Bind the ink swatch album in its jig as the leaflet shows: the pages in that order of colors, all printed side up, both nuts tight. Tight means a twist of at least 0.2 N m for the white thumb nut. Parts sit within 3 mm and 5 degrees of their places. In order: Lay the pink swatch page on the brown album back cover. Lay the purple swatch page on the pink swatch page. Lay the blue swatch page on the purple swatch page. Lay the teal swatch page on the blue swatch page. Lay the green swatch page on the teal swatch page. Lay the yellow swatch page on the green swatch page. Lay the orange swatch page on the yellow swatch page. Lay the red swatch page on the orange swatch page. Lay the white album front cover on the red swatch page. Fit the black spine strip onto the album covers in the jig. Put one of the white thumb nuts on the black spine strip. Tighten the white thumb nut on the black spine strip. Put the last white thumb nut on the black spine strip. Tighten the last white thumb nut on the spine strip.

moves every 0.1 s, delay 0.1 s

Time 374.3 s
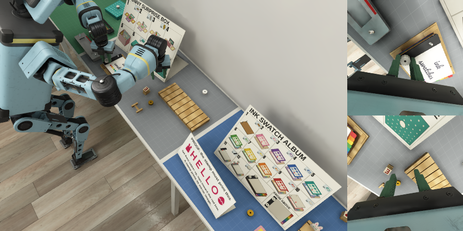C558 R478769473500600500599500514046e432716411 L405784515500600500596500473025e360723577

L500500500500556500500
L500500500500556500500
L500500500500555500500
L500500500500555500500
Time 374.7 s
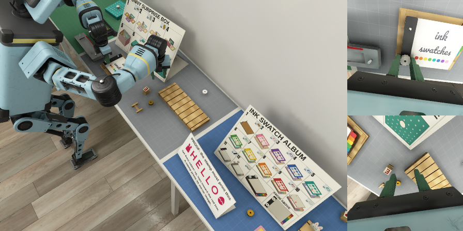C558 R478769473500600500599500514046e432716411 L405784515500600500545500411025e360725578

L500500500500556500500
L500500500500556500500
L500500500500556500500
L500500500500556500500
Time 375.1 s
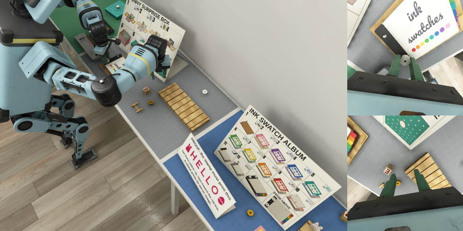C558 R478769473500600500599500514046e432716411 L405784515500600500465500406025e360726578

L500500500500556500500
L500500500500556500500
L500500500500556500500
L500500500500556500500
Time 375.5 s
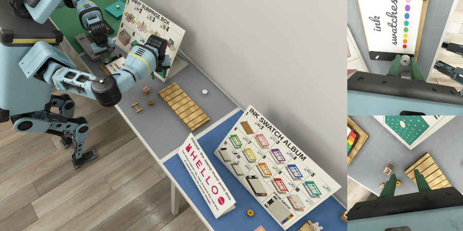C558 R478769473500600500599500514046e432716411 L405784515500600500408500462025e360727578

L500500500500555500500
L500500500500555500500
L500500499500556500500
L500501499500556500500
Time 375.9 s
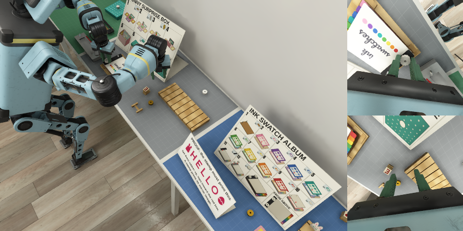C558 R478769473500600500599500514046e432716411 L405784515500600500409500541025e360728578

L500501499500555500500
L500501500500556500500
L500501500500556500500
L500501500500555500500
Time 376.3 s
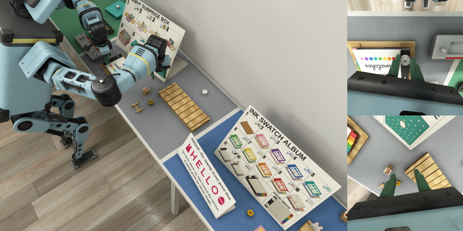C558 R478769473500600500599500514046e432716411 L405784515500600500469500595025e360729578

L500500500500555500500
L500501500500556500500
L500501500500553500500
L500501500500532500500
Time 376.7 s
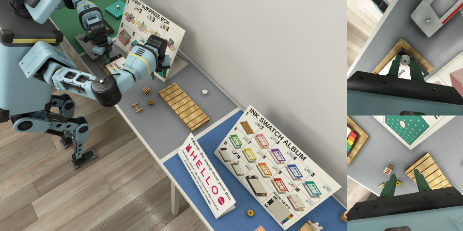C558 R478769473500600500599500514046e432716411 L405785515500600500549500587025e360729578

L500501500500512500500
hold
hold
L500501500500500500515
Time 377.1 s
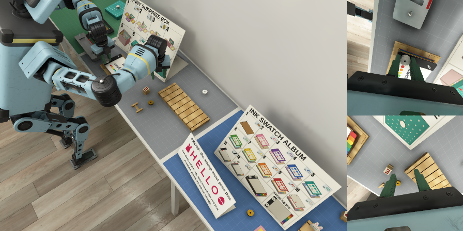C558 R478769473500600500599500514046e432716411 L405785515500600500572500569025e360730578

L500501500500500500512
hold
L500500500500499500500
L500499500500495500500
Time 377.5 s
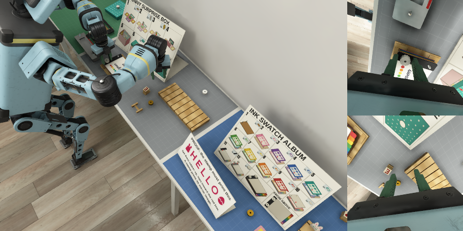C558 R478769473500600500599500514046e432716411 L405785515500600500572500569037e360730578

L500499500500477500500
L500500500500457500500
L500500500500447500500
L500500501500445500500
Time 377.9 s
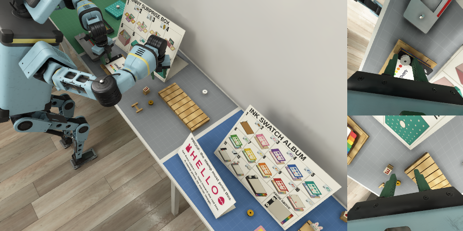C558 R478769473500600500599500514046e432716411 L405785515500600500546500589037e360730578

L500500501500444500500e500496500
L500500500500444500500
L500500499500444500500
L500500500499445500500
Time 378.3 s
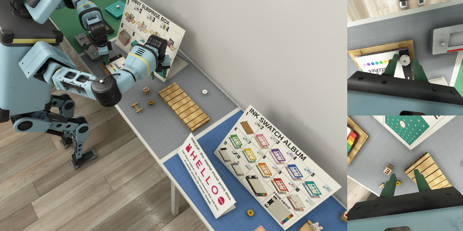C558 R478769473500600500599500514046e432716411 L405785515500600500466500594037e360728578

L500500500499445500500
L500500500500444500500
L500500499500445500500
L500500500500445500500
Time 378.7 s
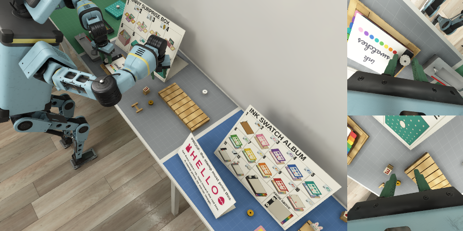C558 R478769473500600500599500514046e432716411 L405785515500600500408500539037e360728578

L500500500500445500500
L500500500500444500500e500494500
L500499500500445500500
L500499500500444500500
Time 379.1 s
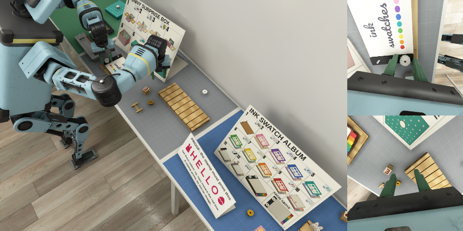C558 R478769473500600500599500514046e432717411 L405785515500600500409500459037e360727578

L500499500500444500500
L500500500500444500500
L500500500500445500500
L500500500500445500500
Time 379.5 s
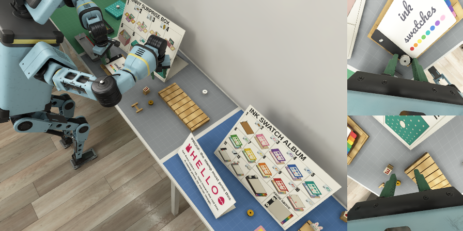C558 R478769473500600500599500514046e432717411 L405784515500600500469500405037e360726578

L500500500500445500500
L500500500500445500500
L500500500500444500500
L500500500500444500500
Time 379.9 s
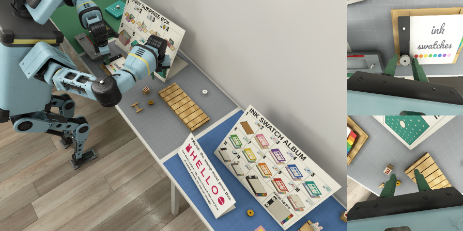C558 R478769473500600500599500514046e432717411 L405784515500600500548500412037e360724578

L500500500500445500500
L500500500500444500500
L500500500500445501500
L500500500500449501500
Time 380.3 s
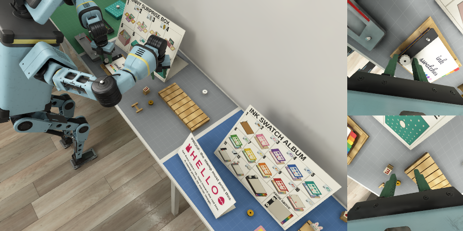C558 R478769473500600500599500514046e432717411 L405784515500600500597500475037e360723577

L500500500500467500500
hold
L500500500500498500500
hold
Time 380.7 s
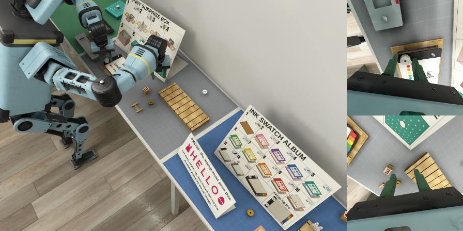C558 R478769473500600500599500514046e432717411 L405784515500600500597500524037e360721577

L500500500
L500500500500501500496
hold
L500500500500500500496
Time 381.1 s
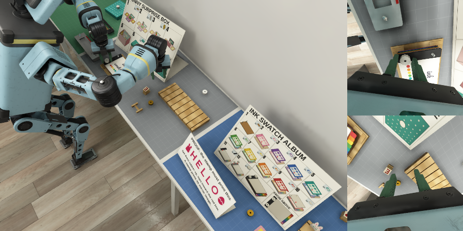C558 R478769473500600500599500514046e432717411 L405784515500600500597500524033e360722577

L500500500500500500496
L500500500500500500496
L500500500500500500496
L500500500500500500496
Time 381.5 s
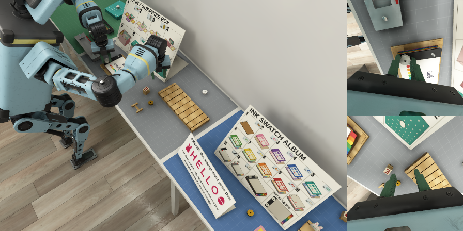C558 R478769473500600500599500514046e432717411 L405784515500600500597500524025e360722577

hold
L500500500500504500496
L500500501500523500500
L500500501500543500500
L500500500500553500506
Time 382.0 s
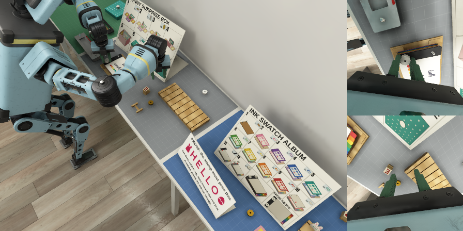C558 R478769473500600500599500514046e432717411 L405784515500600500599500511025e360722577

L500500500500555500500
L500500500500556500500
L501500500500556500500
L501500500500556500500
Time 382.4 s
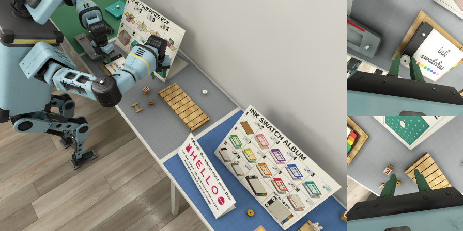C558 R478769473500600500599500514046e432717411 L405784515500600500577500436025e360724577

L501500500500556500500
L501500500500555500500
L501500500500555500500
L501500500500556500500
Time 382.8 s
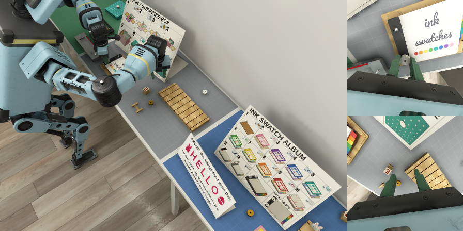C558 R478769473500600500599500514046e432717411 L405784515500600500505500400025e360726577

L501500500500556500500
L501500500500556500500
L501500500500555500500
L501500500499556500500e500499500
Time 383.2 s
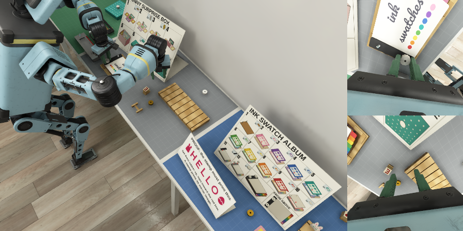C558 R478769473500600500599500514046e432717411 L405784515500600501430500428025e361727577

L501500500499555500500
L501500500500556500500
L501500500500555500500
L501500500500556500500
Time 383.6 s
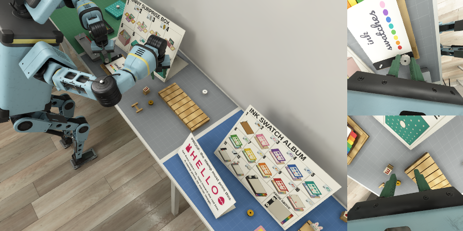C558 R478769473500600500599500514046e432717411 L405784515500600500400500502025e360727578

L500500500500556500500
L500500500500556500500
L500500500500556500500
L500500500500555500500
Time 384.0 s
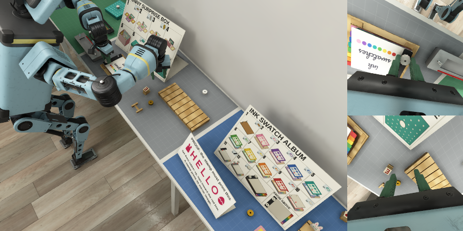C558 R478769473500600500599500514046e432717411 L405784515500600500434500575025e360728578

L500500500500555500500
L500500500500556500500
L500500500500556500500
L500500501500556500500
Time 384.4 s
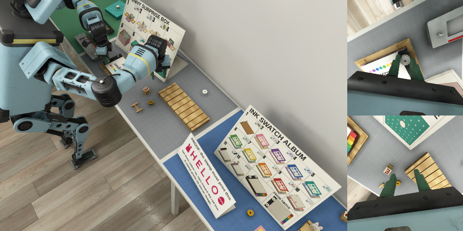C558 R478769473500600500599500514046e432717411 L405785515500600500509500600025e360729578

L500501501500552500500
L501501501500533500500
hold
hold
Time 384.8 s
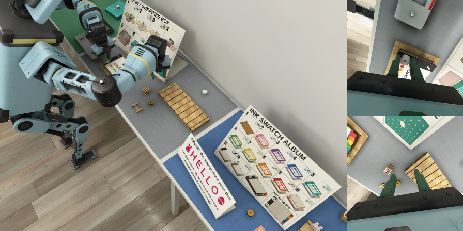C558 R478769473500600500599500514046e432717411 L405785515500600500571500571025e360730578

hold
L501500501500500500514
L501500501500500500513
hold
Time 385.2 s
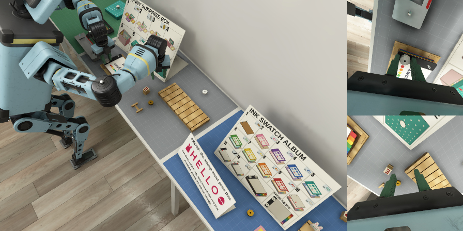C558 R478769473500600500599500514046e432717411 L405785515500600500572500569036e360730578

hold
L499500500500487500500
L500500500500465500500
L500500500500450500500
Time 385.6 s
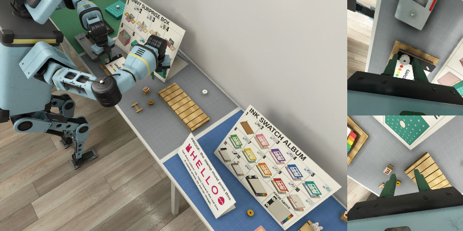C558 R478769473500600500599500514046e432717411 L405785515500600500562500579038e360730578

L500500500500445500500
L500500500500444500500
L500500499500445500500
L500500499500444500500e500495499
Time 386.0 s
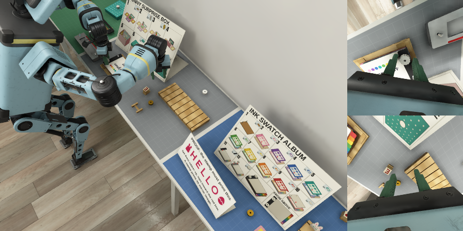C558 R478769473500600500599500514046e432717411 L405785515501600500486500599038e360729578

L500500500500445500500
L500500500500445500500
L499500500499444500500
L500500500499444500500
